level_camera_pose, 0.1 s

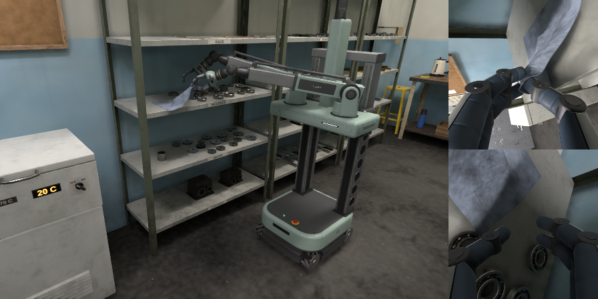R -235 355 1963, -71 66 -25, -71 -68 20, 31, tips 0 -24 145, 12 23 147, -12 23 146. L -173 338 1798, -91 40 13, 39 92 -5, 0, tips 0 8 146, 12 -4 148, -12 -5 148. Camera 1442, 1 38 92, 100 -2 0
R441589741429566475429432520031t500500500i500500500m500500500 L457585699409540513539592495000t500500500i500500500m500500500

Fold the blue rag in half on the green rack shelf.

R446588740430562465429438533031 L456576697408537513536593495000t500484493i500513494m500513494
